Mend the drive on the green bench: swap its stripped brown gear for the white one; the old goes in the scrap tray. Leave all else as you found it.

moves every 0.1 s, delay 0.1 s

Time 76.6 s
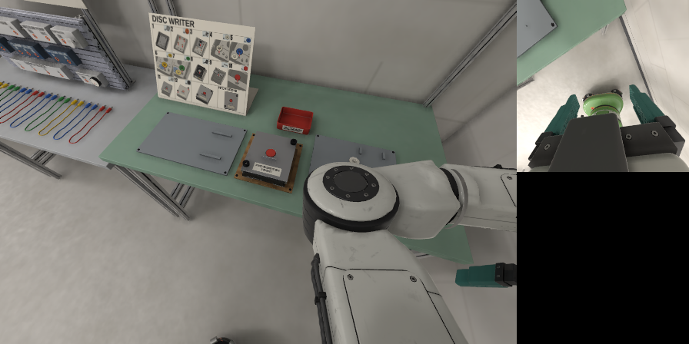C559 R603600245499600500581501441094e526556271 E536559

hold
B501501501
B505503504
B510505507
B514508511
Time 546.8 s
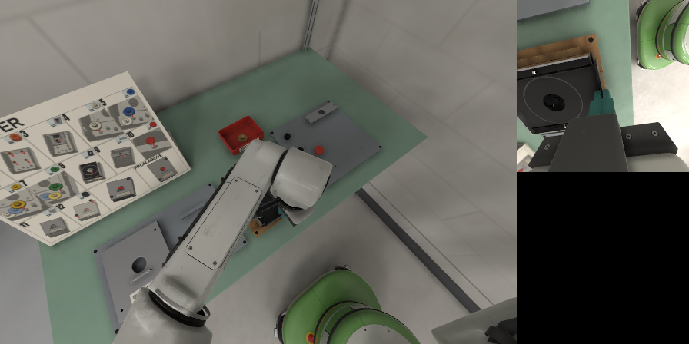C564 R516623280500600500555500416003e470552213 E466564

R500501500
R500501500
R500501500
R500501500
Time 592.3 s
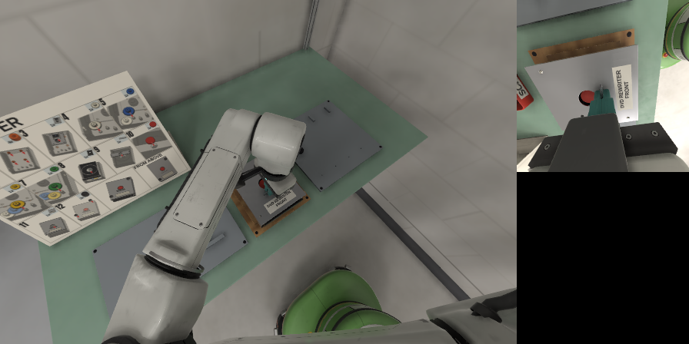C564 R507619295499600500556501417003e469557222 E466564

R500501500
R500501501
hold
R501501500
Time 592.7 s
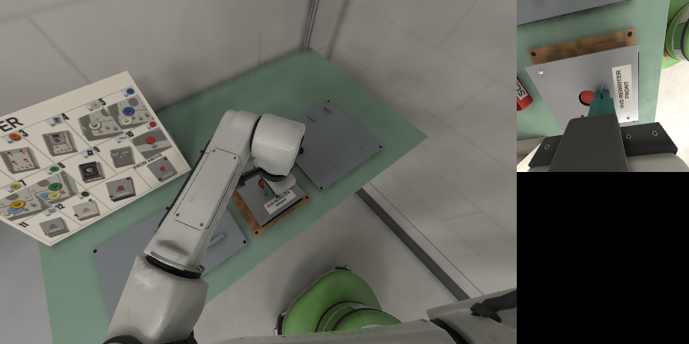C564 R507619295500600500556501417003e470557222 E466564

hold
R501501500
R500501500
R500502500
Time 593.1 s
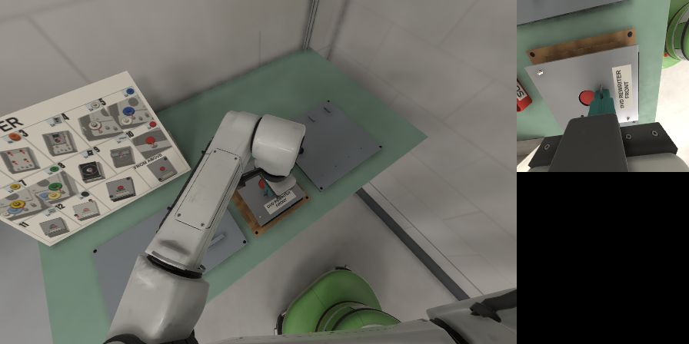C564 R507620295499600500555501417003e470557222 E466564

hold
R501501499
hold
R500502500
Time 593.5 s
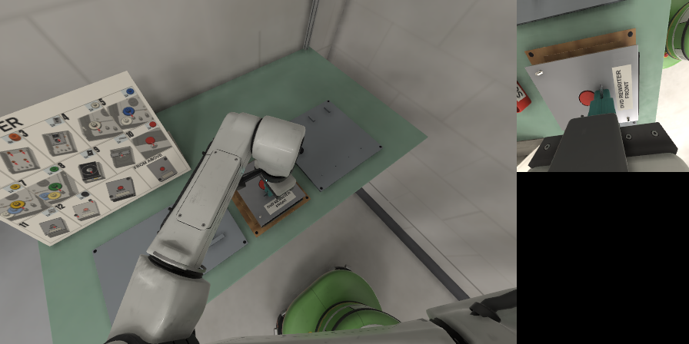C564 R507621295499600500556501417003e470558222 E466564

hold
R500499500500500500500
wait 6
R500500500
hold
hold
R500500500
hold
hold
R500500500500500500500
hold
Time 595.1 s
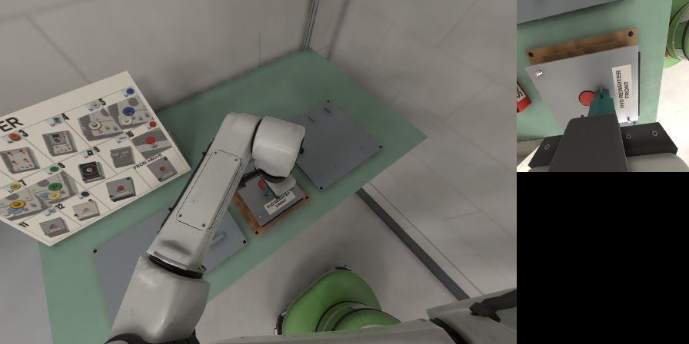C564 R507621295499600500555501417003e470558222 E466564

hold
hold
R500500500500500500515
R500500499500500500512
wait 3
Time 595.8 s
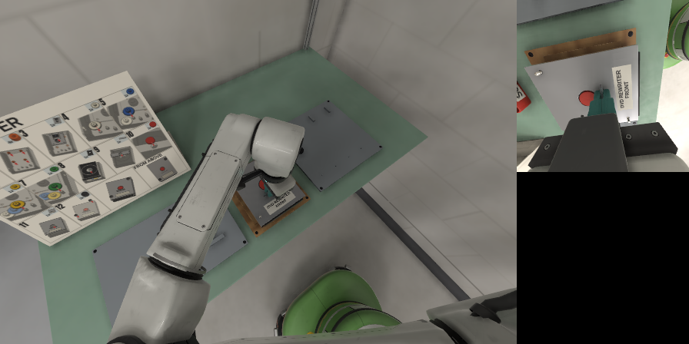C564 R507621295499600500555501417008e470558221 E466564

hold
hold
hold
R500496500
R500491500500500500518
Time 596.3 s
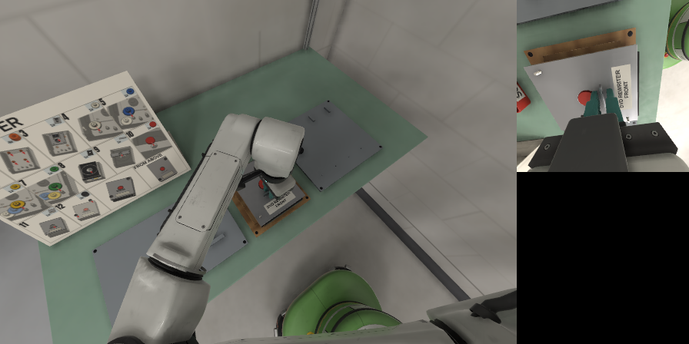C564 R507621295499600500555501417015e470558221 E466564

R501485501
R502482503500498500500
R504486506500493500500
R506493509500488500500
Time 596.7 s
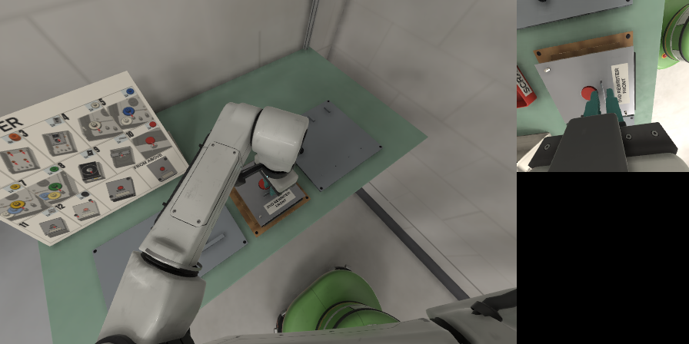C564 R507615296499600501557501418017e469556222 E466564

R509499512500485500500
R510501515500482500500
R511501516500481500500
R512501517500481500500
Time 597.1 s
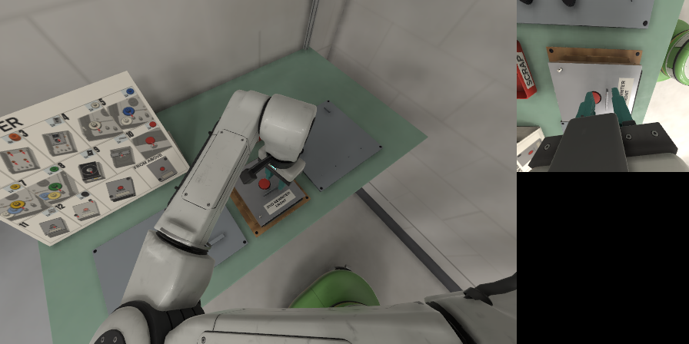C564 R511614301499600500575501433033e470560229 E466564

R512500517500482500500e501504524
R511500516500482500500e497496525
R510500516500482500500e499499523
R511500516500482500500e503507522
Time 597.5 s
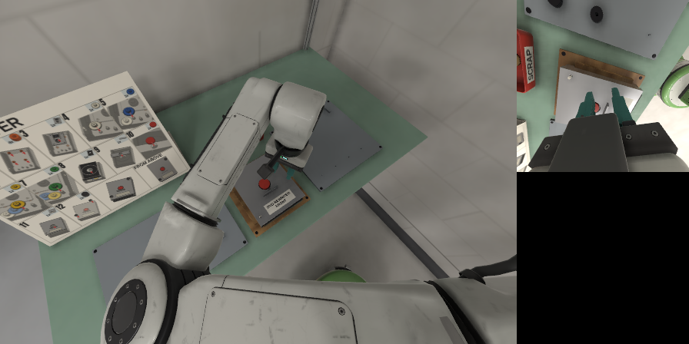C564 R516615308499600500590501455033e470562238 E466564

R511500517500481500500e503503522
R511501516500481500500e501497523
R511500516500482500500e502499522
R511501516500482500500e505505520
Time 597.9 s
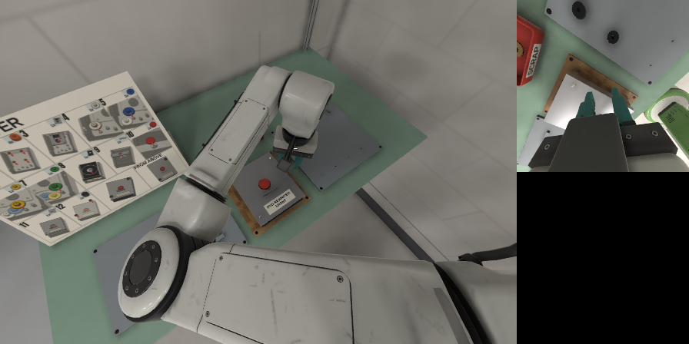C564 R521615315499600499598501481033e471563248 E466564

R511500516501482500500e504502521
R512501516501481500500e502496522
R511500516500481500500e504499521
R511500516500482500500
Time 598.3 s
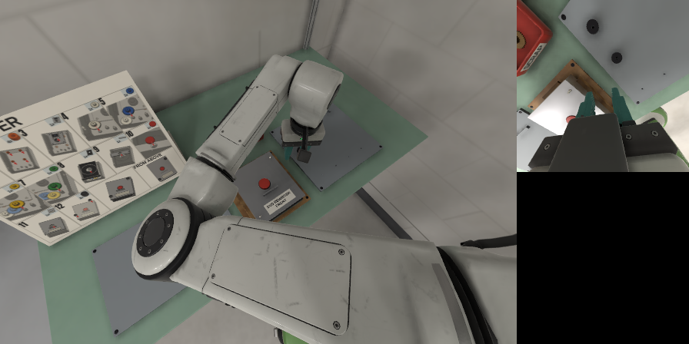C564 R525615322499600500600501508033e472563257 E466564

R511500516500482500500
R511501516500482500500
R511501515500482500500e506500518
R510502514500483500500e503493518
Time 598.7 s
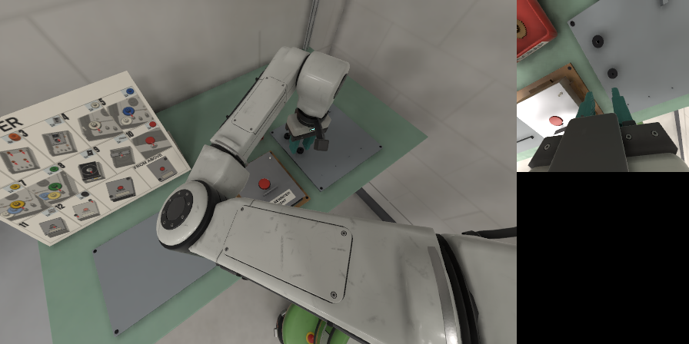C564 R530615329500600499594501534033e476566265 E466564

R508503512501485500500e503495514
R506505510501487500500
R505510507500491500500
R504515506500495500500
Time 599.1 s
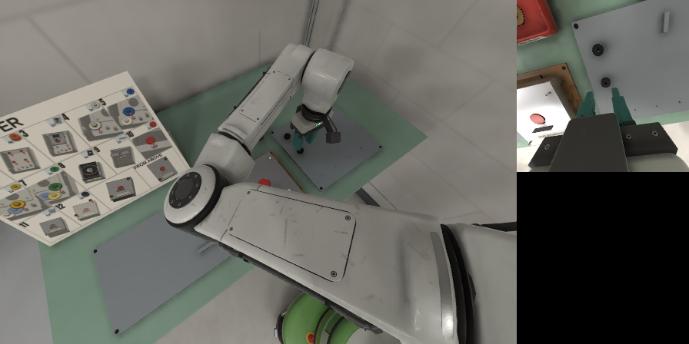C564 R533617333499600500585501553033e478565271 E466564

R503518503
R502516501
R501512500
R500507500
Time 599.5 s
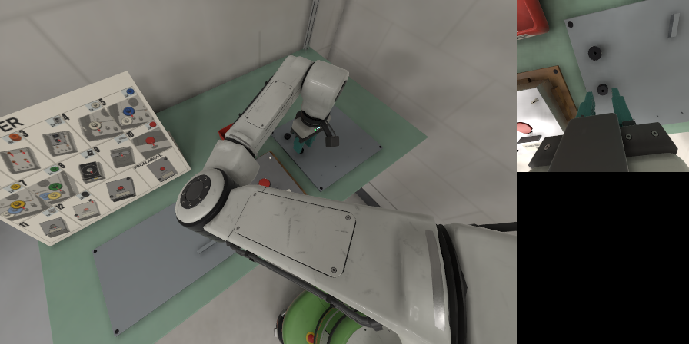C564 R534624335500600499584501555033e481569271 E466564

hold
R500501500
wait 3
R500500499
R500502500
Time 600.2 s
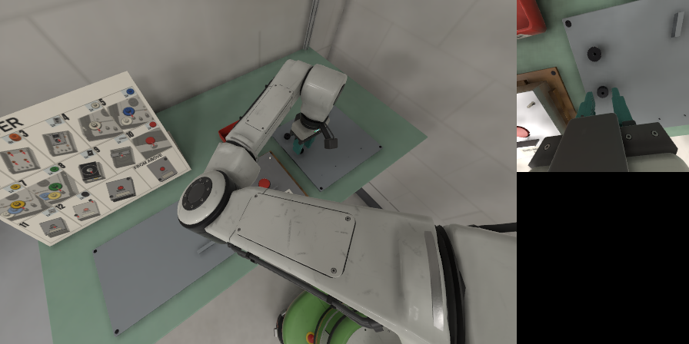C564 R534626335500600500584501555033e481570271 E466564

R500504500
R500504500
R500504500
R499504500
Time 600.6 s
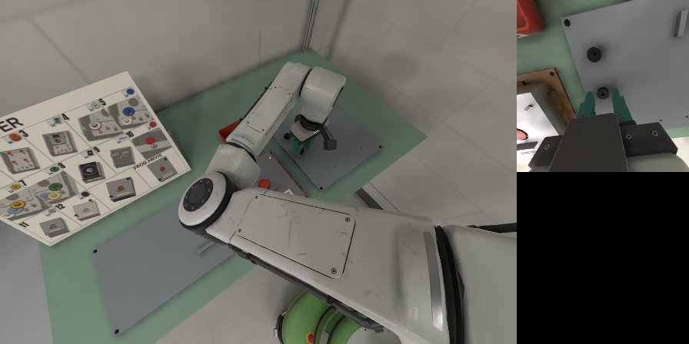C564 R534627335500600500584501555033e481570270 E466564

R499504500
R499503500
R500503500
R500502500
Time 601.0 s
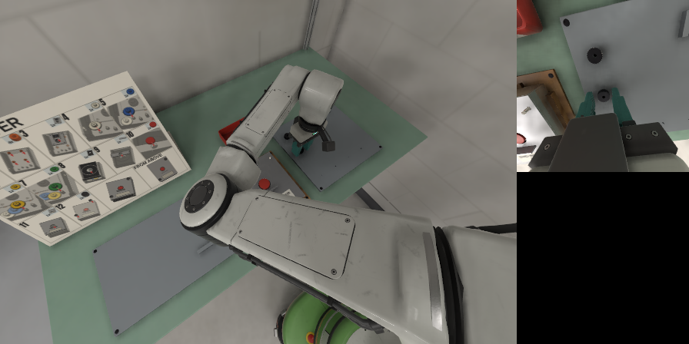C564 R534629335500600499584501555033e482571270 E466564

R500502500
R501502501
hold
R500501500
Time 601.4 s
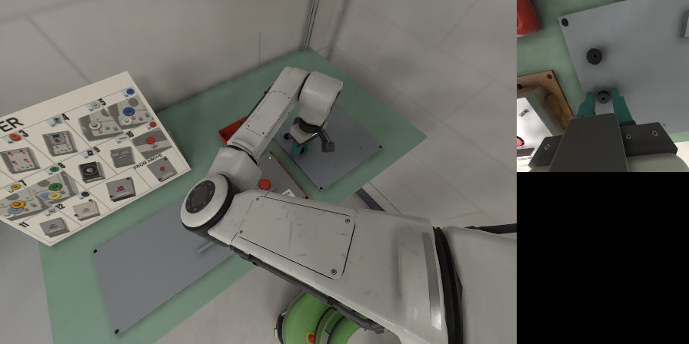C564 R534630335500600499584501555033e482572270 E466564

hold
hold
R500500500
hold
hold
R500500500500500500495
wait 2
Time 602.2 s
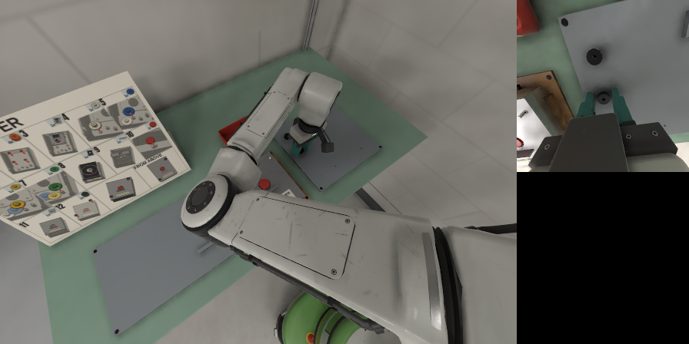C564 R534630335500600500584501555033e482572270 E466564

hold
R501500500500500500495
hold
R500499500500500500495
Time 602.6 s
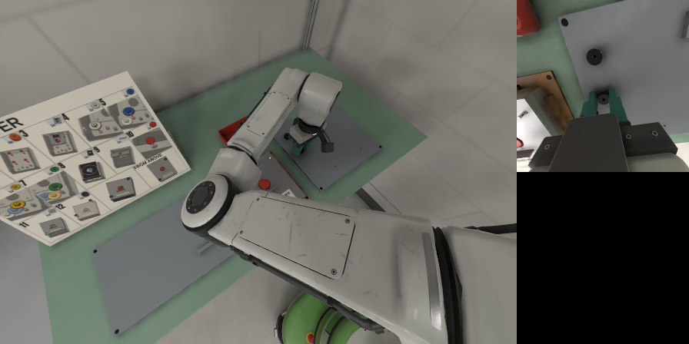C564 R534630335500600500584501555023e482572270 E466564

hold
R500499500500500500495
hold
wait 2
R500496500
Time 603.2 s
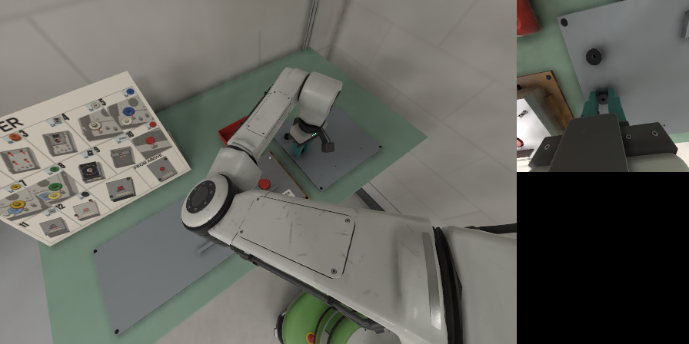C564 R534630335500600499584501555021e482572270 E466564

R501490500
R501483500e496491505
R501478500e494488506
R500471500
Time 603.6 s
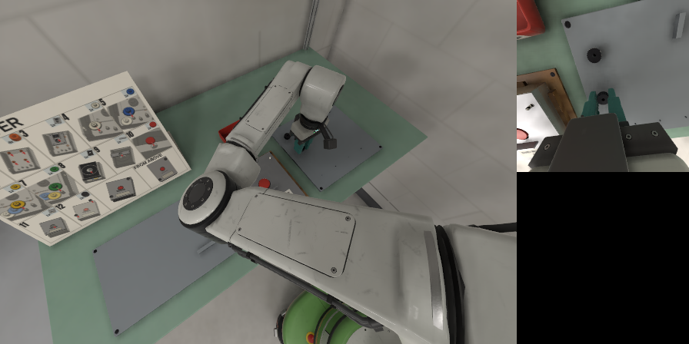C564 R534625335500600500584501555021e481570271 E466564

R499467500500499500500
R496472494500494500500
R493481487500489500500e490488492
R490490482500485500500e487487485
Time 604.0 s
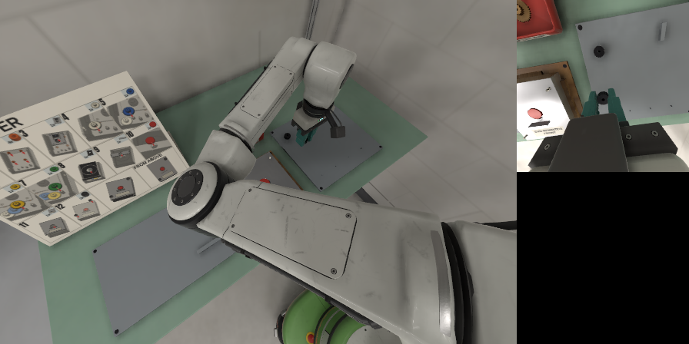C564 R533614334500600500580500559021e479565272 E466564

R488495480499483500500e488491480
R488498479499482500500e489494478
R488499479500481500500e488491478
R488499479500482500500e490495476
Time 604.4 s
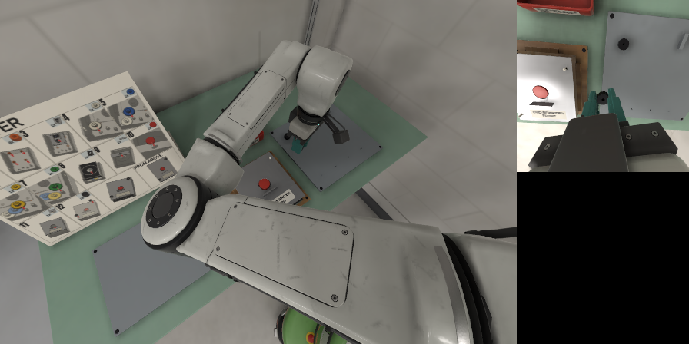C564 R528612325499600499563501577021e474562265 E466564

R487499479500482500500e494501473
R487498479500482500500
R487498479499482500500
R488499479499482500500e495497474
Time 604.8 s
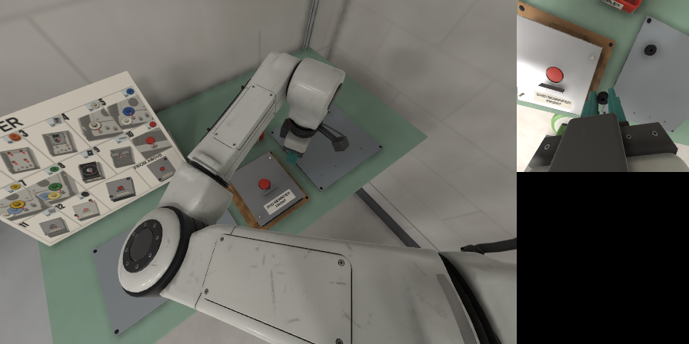C564 R522611317500600500541500591021e471561254 E466564

R488500479500481500500e492489474
R487499478500482500500e494491472
R486498478500482500500e498499470
R487498479500482500500e502503470
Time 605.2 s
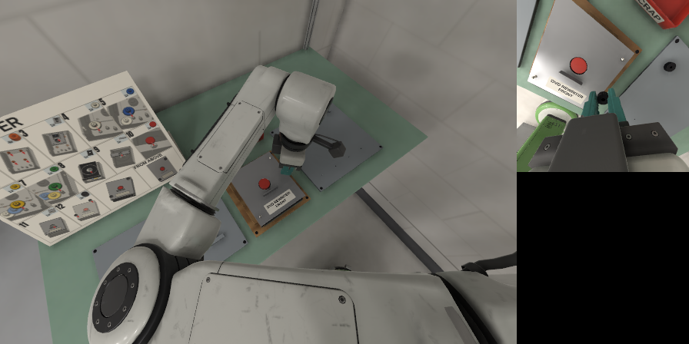C564 R517611308500600499516501599021e469559242 E466564

R487499480500482500500e503504470
R487499479499482500500e505503470
R487498479499482500500e505501470
R487498479500482500500e502493470
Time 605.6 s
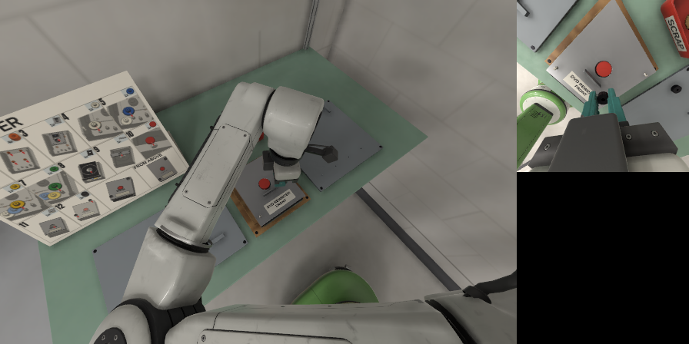C564 R511610299500600499489501599021e470560229 E466564

R487499479500482500500e499486471
R487498478500482500500e501489471
R488498479500482500500e506496471
R489499481500482500500
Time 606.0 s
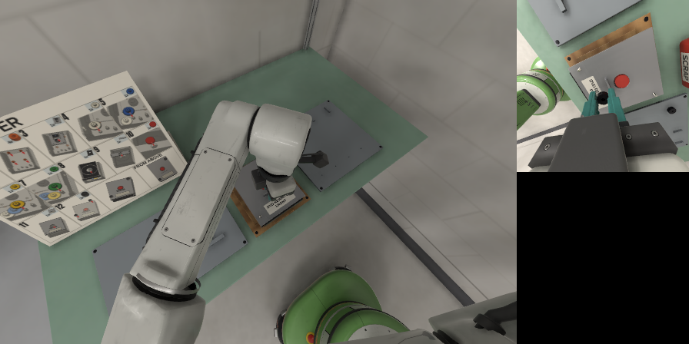C564 R506610290500600500464501593021e470556217 E466564

R491499482500483500500
R492499484500485500500
R492499486499487500500
R492499488499489500500
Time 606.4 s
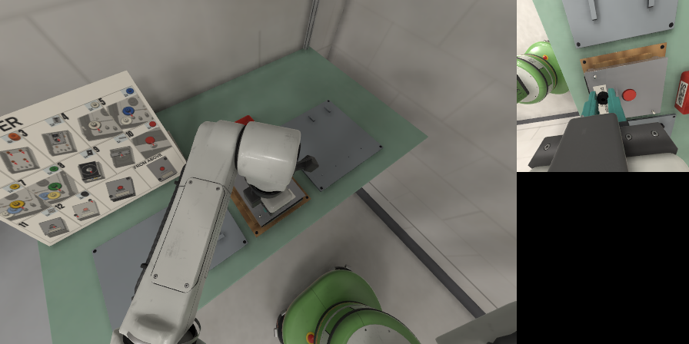C564 R502609283501600500443501582021e475557206 E466564

R493499489500490500500
R495501491500492500500
R496503493500495500500
R498505496500497501500
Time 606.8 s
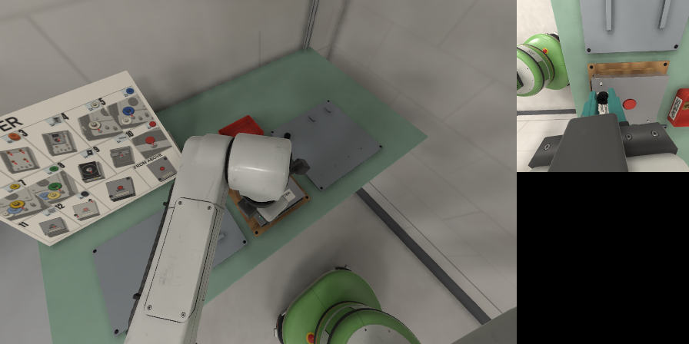C564 R499609279501600499433501574021e478558200 E466564

R500506498
R501504500500500500500
hold
hold
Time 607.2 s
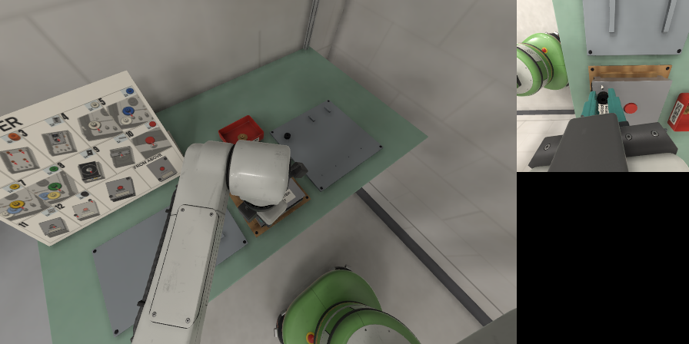C564 R499611278500600499431501573021e479559198 E466564

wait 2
R500501500
R500503500
R501505499
R501505499
R500504499
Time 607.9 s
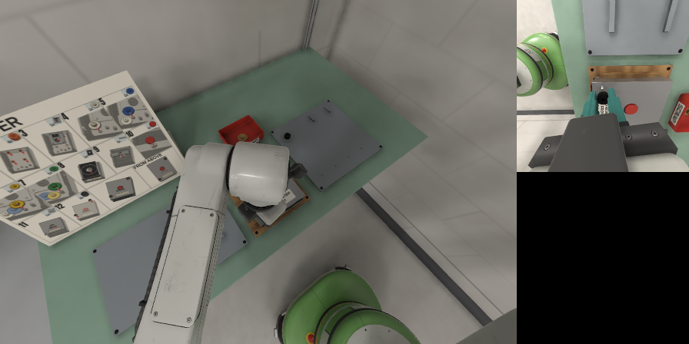C564 R499613278500600499431501573021e479559198 E466564

R499504500
R500505500
R500505499e501498499
R500504499
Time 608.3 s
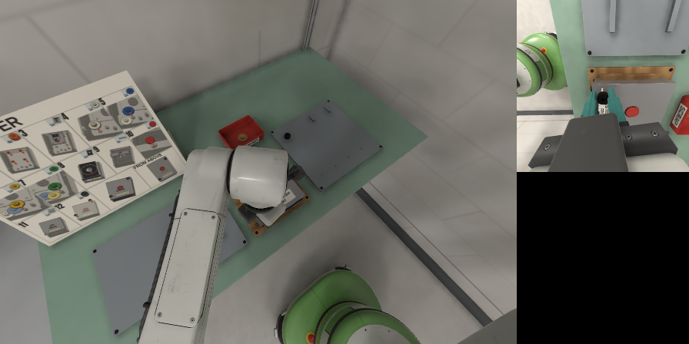C564 R499615278500600499431501573021e480560197 E466564

R500504499
R501504500
R500503500
hold
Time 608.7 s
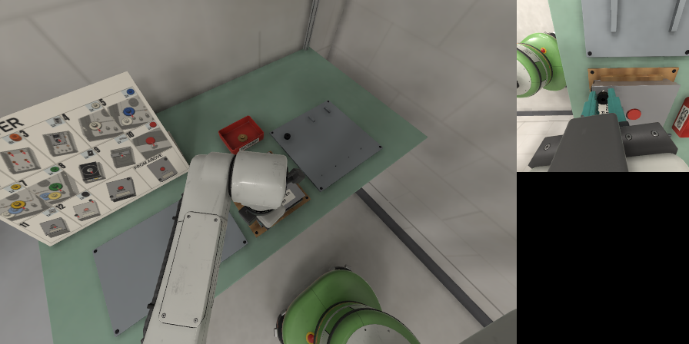C564 R499617278500600499431501573021e481560197 E466564

R500501499
hold
R500501500
hold
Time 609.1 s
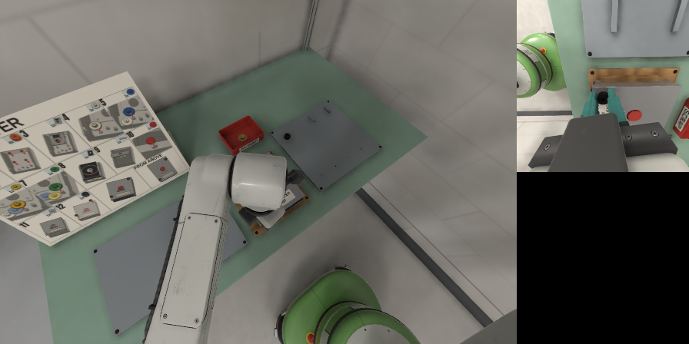C564 R498618278500600499431501573021e481561197 E466564

hold
R500500500
R500501500
hold
R500501499
